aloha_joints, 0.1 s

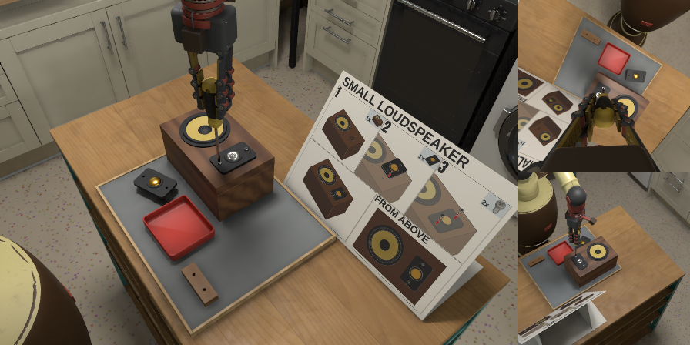R joints 15 3 22 89 0 65 147, 554 -137 299, 0 0 -100, -31 95 0, 30. Torso joints 255. Camera 120 -608 803, 52 43 -74, 64 -77 0
[0.258, 0.053, 0.389, 1.560, -0.001, 1.136, 2.569, 0.23, 0.255]

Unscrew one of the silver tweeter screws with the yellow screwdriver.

[0.256, 0.055, 0.392, 1.561, -0.002, 1.130, 2.571, 0.16, 0.255]
